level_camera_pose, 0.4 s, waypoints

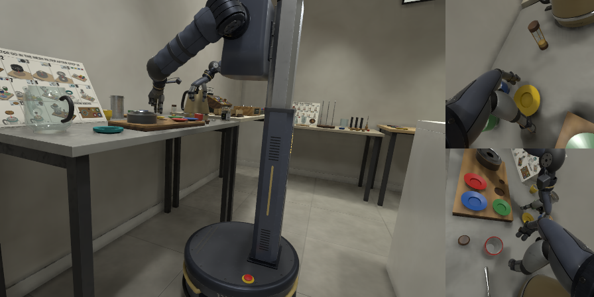R -145 -2 1464, 0 100 0, -87 0 -50, 51, tips 15 14 124, 24 79 125, 6 80 125, -10 40 66, -22 39 59. L -357 79 1400, 0 100 -1, 43 -1 -90, 96, tips 15 11 123, 24 -104 125, 6 -104 125, -10 -40 66, -21 -39 60. Base. Camera 931, 1 19 98, 100 -7 0
R464499616500600500413500450051t500500500i500500500m500500500r500500500l500500500 L411520600500600499543499410096t500500500i500500500m500500500r500500500l500500500 B500500500

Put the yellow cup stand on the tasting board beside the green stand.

L409521601500600500543500410096t500499500r500500499l499500499
